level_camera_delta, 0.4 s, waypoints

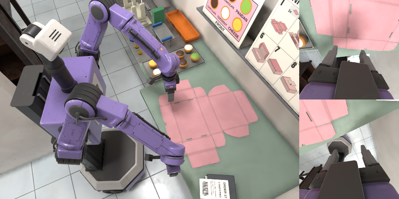R 19 929 235, -2 100 7, 15 7 -99, 72. L 28 896 579, 1 100 -7, 14 -7 -99, 71. Base. Camera 1018, -7 85 52, 100 8 0

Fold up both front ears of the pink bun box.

R551541583505492500488 L475573546496492500489 B500500500
